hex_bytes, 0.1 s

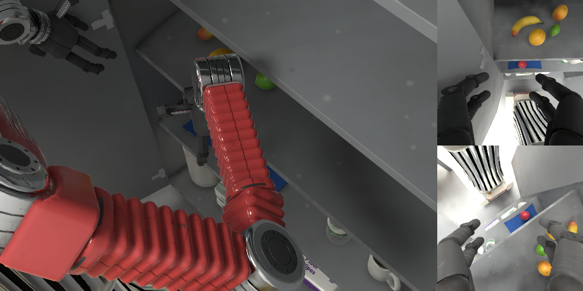R -119 1137 636, -19 97 16, -21 -20 96, 101, tips 18 -59 148, 18 58 147, -18 58 147, -18 -58 147. L -346 1113 821, 39 86 33, 66 -1 -76, 79, tips 18 51 147, 18 -44 147, -18 -44 147, -18 44 147. Camera 2071, -7 88 47, 100 8 0

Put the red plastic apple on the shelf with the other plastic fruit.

8248108197A780A8CA2BE8008008008008008008008008008008008007FD8057FE7FD7F67F98318007D680080082A80080082A8008007D6800
